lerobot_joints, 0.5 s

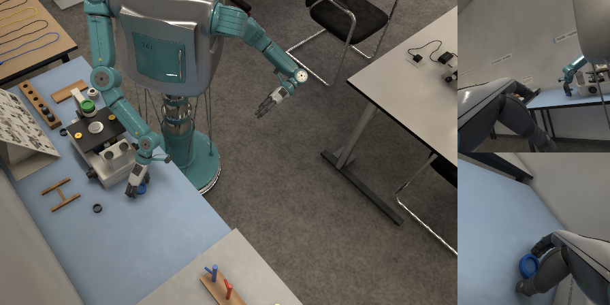R joints 49 -9 -93 44 12 -64 100, 481 18 18, 0 -1 -100, 95 -31 0, 65, tips 15 7 125, 21 87 126, 4 87 126. L joints -46 4 59 82 124 -94 -88, 45 399 150, 46 -58 -67, -83 -1 -55, 96, tips 15 12 123, 21 -106 124, 4 -106 125. Torso joints 421. Base. Camera 1142 481 1471, -54 -10 -84, -26 96 6
{"right_j1.pos": 48.6, "right_j2.pos": -8.9, "right_j3.pos": -93.3, "right_j4.pos": 43.7, "right_j5.pos": 12.2, "right_j6.pos": -63.9, "right_j7.pos": 100.3, "right_grip.pos": 68, "right_thumb_x.pos": 15.5, "right_thumb_y.pos": 6.9, "right_thumb_z.pos": 124.7, "right_index_x.pos": 21.1, "right_index_y.pos": 87.3, "right_index_z.pos": 125.6, "right_middle_x.pos": 3.7, "right_middle_y.pos": 86.8, "right_middle_z.pos": 125.6, "left_j1.pos": -46.4, "left_j2.pos": 4.0, "left_j3.pos": 59.1, "left_j4.pos": 82.1, "left_j5.pos": 123.5, "left_j6.pos": -93.8, "left_j7.pos": -87.6, "left_grip.pos": 100, "left_thumb_x.pos": 15.2, "left_thumb_y.pos": 12.0, "left_thumb_z.pos": 123.1, "left_index_x.pos": 21.2, "left_index_y.pos": -105.7, "left_index_z.pos": 124.2, "left_middle_x.pos": 4.1, "left_middle_y.pos": -106.2, "left_middle_z.pos": 125.3, "t1.pos": 421.1, "forward.pos": 0.0, "left.pos": 0.0, "turn_left.pos": 0.0}

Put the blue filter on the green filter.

{"right_j1.pos": 48.6, "right_j2.pos": -9.1, "right_j3.pos": -93.3, "right_j4.pos": 43.3, "right_j5.pos": 12.2, "right_j6.pos": -63.7, "right_j7.pos": 100.3, "right_grip.pos": 59, "right_thumb_x.pos": 15.4, "right_thumb_y.pos": 10.9, "right_thumb_z.pos": 124.7, "right_index_x.pos": 21.1, "right_index_y.pos": 83.3, "right_index_z.pos": 125.6, "right_middle_x.pos": 3.7, "right_middle_y.pos": 81.8, "right_middle_z.pos": 125.6, "left_j1.pos": -46.4, "left_j2.pos": 4.0, "left_j3.pos": 59.1, "left_j4.pos": 82.1, "left_j5.pos": 123.5, "left_j6.pos": -93.8, "left_j7.pos": -87.6, "left_grip.pos": 100, "left_thumb_x.pos": 15.1, "left_thumb_y.pos": 12.0, "left_thumb_z.pos": 123.1, "left_index_x.pos": 21.2, "left_index_y.pos": -105.7, "left_index_z.pos": 124.2, "left_middle_x.pos": 4.1, "left_middle_y.pos": -106.2, "left_middle_z.pos": 125.3, "t1.pos": 421.1, "forward.pos": 0.0, "left.pos": 0.1, "turn_left.pos": 0.0}
